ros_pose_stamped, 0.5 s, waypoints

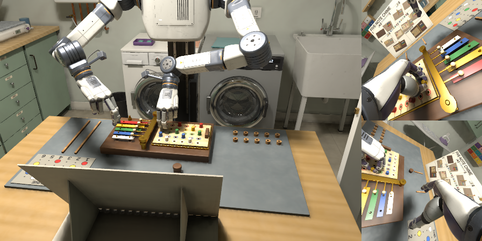R 558 -181 1022, 0 1 -100, 54 84 0, 96, tips 15 -10 124, 24 102 125, 6 103 125, -10 40 66, -22 39 59. L 417 -11 917, 5 -1 -100, -100 3 -5, 5, tips 15 -36 124, 24 -56 126, 6 -55 126, -10 -43 56, -22 -41 51. Base. Camera 1418 181 1490, -87 -11 -48, -12 99 -2
right_pose: {position: {x: 0.5584, y: -0.1805, z: 1.0218}, orientation: {x: -0.280, y: -0.960, z: -0.002, w: 0.001}}
right_gripper: {position: 0.0960}
right_thumb: {thumb_x: 0.0150, thumb_y: -0.0098, thumb_z: 0.1236}
right_index: {index_x: 0.0235, index_y: 0.1020, index_z: 0.1252}
right_middle: {middle_x: 0.0063, middle_y: 0.1027, middle_z: 0.1254}
right_ring: {ring_x: -0.0097, ring_y: 0.0400, ring_z: 0.0660}
right_little: {little_x: -0.0216, little_y: 0.0389, little_z: 0.0593}
left_pose: {position: {x: 0.4171, y: -0.0111, z: 0.9165}, orientation: {x: -0.697, y: 0.717, z: -0.021, w: 0.016}}
left_gripper: {position: 0.0045}
left_thumb: {thumb_x: 0.0148, thumb_y: -0.0361, thumb_z: 0.1244}
left_index: {index_x: 0.0239, index_y: -0.0562, index_z: 0.1256}
left_middle: {middle_x: 0.0064, middle_y: -0.0550, middle_z: 0.1256}
left_ring: {ring_x: -0.0100, ring_y: -0.0425, ring_z: 0.0559}
left_little: {little_x: -0.0217, little_y: -0.0415, little_z: 0.0510}
base: {forward: 0.0000, left: 0.0000, turn_left: 0.000}

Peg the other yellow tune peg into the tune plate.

right_pose: {position: {x: 0.5586, y: -0.1806, z: 1.0220}, orientation: {x: -0.280, y: -0.960, z: -0.002, w: 0.001}}
right_gripper: {position: 0.0478}
right_thumb: {thumb_x: 0.0151, thumb_y: 0.0167, thumb_z: 0.1246}
right_index: {index_x: 0.0235, index_y: 0.0774, index_z: 0.1254}
right_middle: {middle_x: 0.0063, middle_y: 0.0777, middle_z: 0.1255}
right_ring: {ring_x: -0.0098, ring_y: 0.0402, ring_z: 0.0659}
right_little: {little_x: -0.0214, little_y: 0.0393, little_z: 0.0592}
left_pose: {position: {x: 0.4171, y: -0.0112, z: 0.9160}, orientation: {x: -0.697, y: 0.717, z: -0.022, w: 0.015}}
left_gripper: {position: 0.0270}
left_thumb: {thumb_x: 0.0148, thumb_y: -0.0237, thumb_z: 0.1243}
left_index: {index_x: 0.0241, index_y: -0.0684, index_z: 0.1248}
left_middle: {middle_x: 0.0064, middle_y: -0.0690, middle_z: 0.1247}
left_ring: {ring_x: -0.0100, ring_y: -0.0395, ring_z: 0.0589}
left_little: {little_x: -0.0207, little_y: -0.0395, little_z: 0.0540}
base: {forward: 0.0000, left: -0.0001, turn_left: 0.000}
